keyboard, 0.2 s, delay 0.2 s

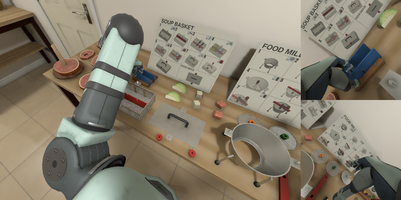R 501 288 104, 0 100 0, 61 0 79, 81, tips 13 -10 103, 18 89 104, 3 89 105, -11 90 102. L -73 496 572, 0 100 0, -61 0 -80, 21, tips 13 -22 104, 20 -56 105, 5 -56 105, -8 -34 55. Base. Head 38 52. Camera 546, 0 79 61, 100 0 0

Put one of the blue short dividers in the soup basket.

L> x9 thumb 0 -5 0 index 0 5 0 middle 0 5 0
